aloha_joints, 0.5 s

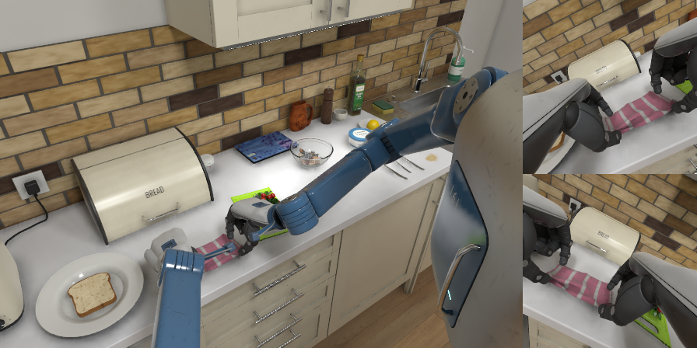R joints 17 53 -52 128 -8 -93 105, 600 -323 967, 31 -2 -95, 69 -68 24, 23, tips 21 36 177, 22 97 178, 9 62 105, -14 57 94, -30 55 85. L joints 59 17 -86 88 40 -33 42, 709 -215 969, 1 -33 -95, -69 68 -24, 22, tips 21 -35 177, 22 -97 178, 9 -62 106, -14 -57 93, -30 -55 85. Torso joints 568. Camera 370 439 1765, 16 -80 -58, -98 -19 -2
[1.038, 0.303, -1.509, 1.537, 0.700, -0.580, 0.734, 0.16, 0.021, -0.035, 0.177, 0.022, -0.097, 0.178, 0.009, -0.062, 0.106, -0.014, -0.057, 0.093, -0.030, -0.055, 0.085, 0.295, 0.921, -0.901, 2.238, -0.139, -1.621, 1.827, 0.17, 0.021, 0.036, 0.177, 0.022, 0.097, 0.178, 0.009, 0.062, 0.105, -0.014, 0.057, 0.094, -0.030, 0.055, 0.085, 0.568]

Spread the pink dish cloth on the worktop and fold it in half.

[1.240, 0.213, -1.658, 1.368, 1.219, -0.624, 0.341, 0.17, 0.021, -0.035, 0.177, 0.021, -0.097, 0.178, 0.009, -0.061, 0.106, -0.014, -0.057, 0.093, -0.030, -0.055, 0.084, 0.366, 1.044, -0.834, 2.214, 0.217, -1.425, 1.655, 0.16, 0.021, 0.036, 0.177, 0.021, 0.097, 0.178, 0.009, 0.062, 0.105, -0.014, 0.057, 0.094, -0.030, 0.055, 0.085, 0.567]
